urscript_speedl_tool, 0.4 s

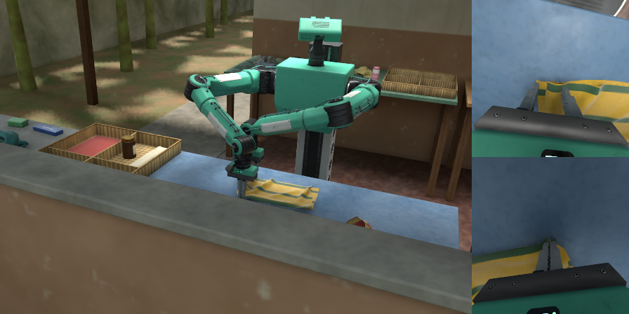R 46 885 1602, 0 100 0, -92 0 40, 2. L 81 875 1756, 2 100 0, 92 -2 -40, 45. Base. Camera 903, 1 41 91, 100 -2 0

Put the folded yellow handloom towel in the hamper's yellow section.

speedl(in_tool([0.000, 0.000, 0.000, 0.00, 0.00, 0.00]), a=5) # right
rq_move(248) # right
speedl(in_tool([-0.004, -0.001, 0.021, -0.01, -0.02, 0.00]), a=5) # left
rq_move(152) # left
set_base([0.000, 0.000, 0.000])
